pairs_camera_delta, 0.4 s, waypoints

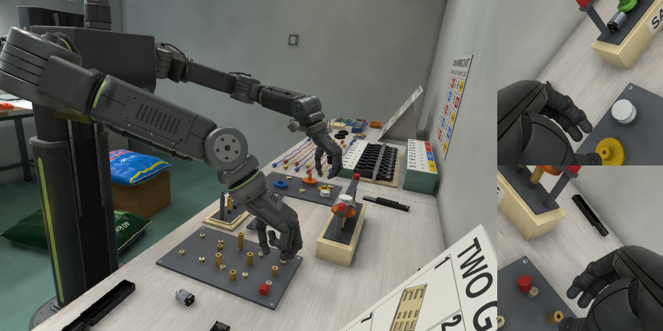R 47 148 564, -6 94 33, 97 13 -20, 18, tips 12 24 105, 20 55 106, 5 55 105, -9 33 56, -18 33 50. L 225 23 946, -6 94 32, -76 -25 60, 20, tips 13 -23 104, 20 -55 105, 5 -56 105, -9 -33 55, -18 -33 50. Base. Camera 377, 6 -94 -33

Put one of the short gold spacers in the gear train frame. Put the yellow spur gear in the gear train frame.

R: position x=-1 y=+35 z=+10 thumb thumb_x=+0 thumb_y=+0 thumb_z=+0 index index_x=+0 index_y=+0 index_z=+0 middle middle_x=+0 middle_y=+0 middle_z=+0 ring ring_x=+0 ring_y=+0 ring_z=-1 little little_x=+0 little_y=+0 little_z=+0 | L: position x=+0 y=+34 z=+11 rotation rx=+0.1 ry=+0.1 rz=-0.2 grip=-1 thumb thumb_x=+0 thumb_y=+0 thumb_z=+0 index index_x=+0 index_y=+0 index_z=+0 middle middle_x=+0 middle_y=+0 middle_z=+0 ring ring_x=+0 ring_y=+0 ring_z=-1 little little_x=+0 little_y=+0 little_z=+0 | base forward=+0 left=+0 turn_left=+0.0
